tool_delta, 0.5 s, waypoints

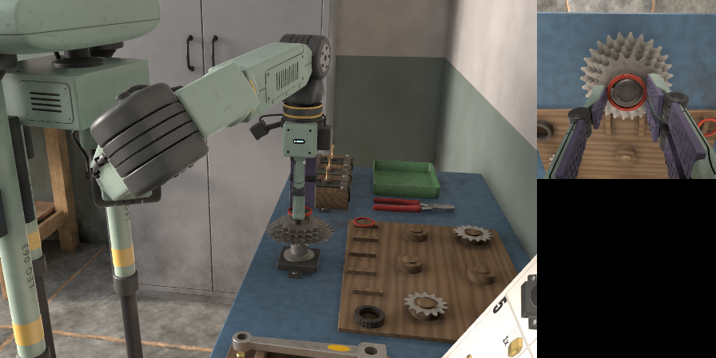R 55 352 863, 0 100 0, 18 0 98, 40. Base. Camera 459, 0 34 94, 100 0 0

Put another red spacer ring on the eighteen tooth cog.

R500500504500499499495 B500500500
